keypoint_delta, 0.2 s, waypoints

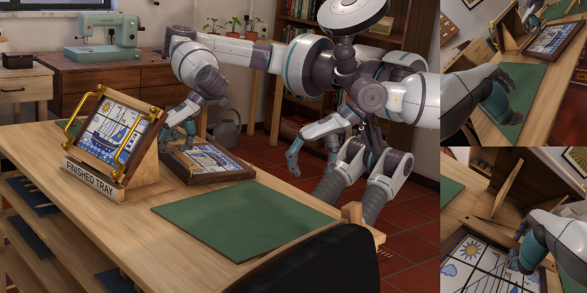R -97 638 1770, -3 100 0, -91 -3 -42, 11, tips 24 34 133, 27 76 135, 8 55 81. L 294 572 1539, 0 100 0, 100 0 4, 66, tips 21 -15 153, 30 -101 155, 5 -101 154. Base. Camera 693, 2 32 95, 100 -8 0

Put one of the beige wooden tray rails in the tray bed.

R499500502496500497504500501t500501500i501496499m500500500 L500500500t500500500i500500500m500501500 B500500500
